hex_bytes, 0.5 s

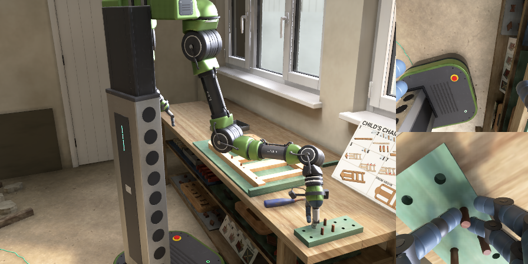R 381 740 1147, 6 100 8, 10 -8 99, 7, tips 0 -9 146, 12 20 147, -12 11 146. L -229 659 2079, -1 100 0, 95 1 31, 111, tips 0 65 146, 12 -63 147, -12 -63 147. Base. Camera 774, -1 32 95, 100 3 0

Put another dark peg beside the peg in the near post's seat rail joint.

7F2810748800800800FFF8008107F58008008008008008008008008008008008001EB800800800800800800800800800800800800
